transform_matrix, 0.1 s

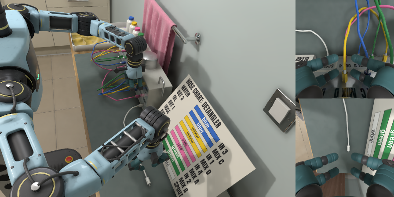R 417 -384 910, 0 0 -100, 100 0 0, 24, tips 19 -20 109, 19 20 109, -19 20 109, -19 -20 109. L 492 5 898, 0 0 -100, 5 100 0, 24, tips 19 20 109, 19 -20 109, -19 -20 109, -19 20 109. Base. Camera 224 -723 1590, 31 65 -69, 93 -34 10
right matrix: 0.001 1.000 0.001 0.417 1.000 -0.001 0.000 -0.384 0.000 0.001 -1.000 0.910; gripper: 0.024; thumb: 0.019 -0.020 0.109; index: 0.019 0.020 0.109; middle: -0.019 0.020 0.109; ring: -0.019 -0.020 0.109
left matrix: -0.999 0.048 0.002 0.492 0.048 0.999 0.001 0.005 -0.002 0.001 -1.000 0.898; gripper: 0.024; thumb: 0.019 0.020 0.109; index: 0.019 -0.020 0.109; middle: -0.019 -0.020 0.109; ring: -0.019 0.020 0.109
base: 0.000 0.000 0.000

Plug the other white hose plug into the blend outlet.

right matrix: 0.001 1.000 0.001 0.417 1.000 -0.001 -0.001 -0.384 -0.001 0.001 -1.000 0.909; index: 0.019 0.021 0.109; middle: -0.019 0.021 0.109; ring: -0.019 -0.021 0.109
left matrix: -0.999 0.047 0.002 0.491 0.047 0.999 0.001 0.005 -0.002 0.001 -1.000 0.904
